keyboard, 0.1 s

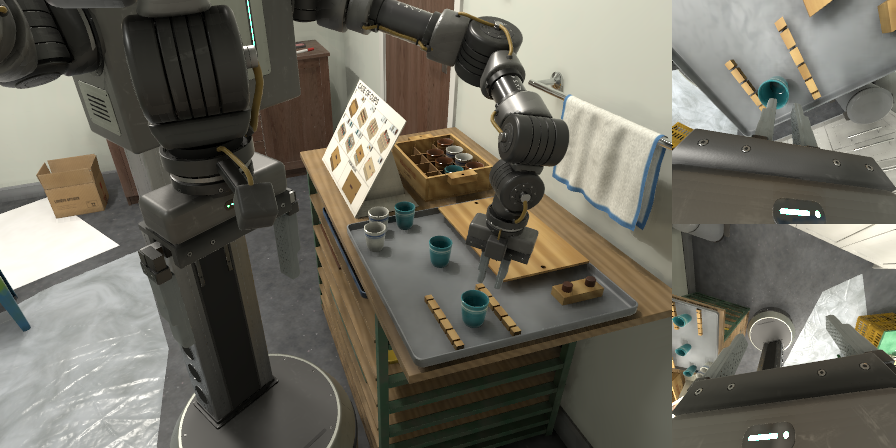R -108 287 347, 0 100 0, -70 0 -72, 110. L 255 596 731, -9 99 5, 86 10 -51, 21. Base. Camera 718, -3 53 85, 100 7 0

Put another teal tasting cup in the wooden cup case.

L> a1 f7 s1
